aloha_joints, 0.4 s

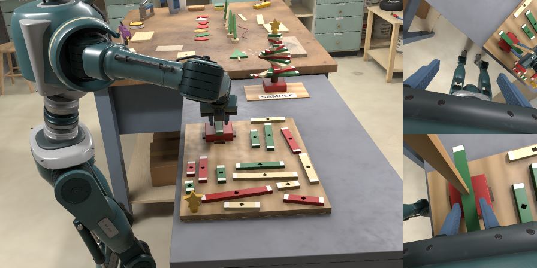R joints 86 59 -112 116 -99 33 -8, 430 -150 89, 24 51 -82, 90 -44 -1, 36. L joints 113 30 -75 95 -66 113 -107, 401 112 430, 0 0 -100, 0 -100 0, 110. Torso joints 465. Base. Camera -139 -1273 708, 36 81 -47, 90 -44 -7
[1.974, 0.524, -1.314, 1.663, -1.148, 1.971, -1.868, 1.00, 1.494, 1.030, -1.962, 2.016, -1.722, 0.581, -0.131, 0.33, 0.465, 0.000, 0.000, 0.000]

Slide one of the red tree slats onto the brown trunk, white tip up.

[1.968, 0.527, -1.317, 1.671, -1.153, 1.965, -1.867, 1.00, 1.535, 1.161, -1.926, 2.022, -1.432, 0.685, -0.544, 0.33, 0.468, 0.000, 0.000, 0.000]
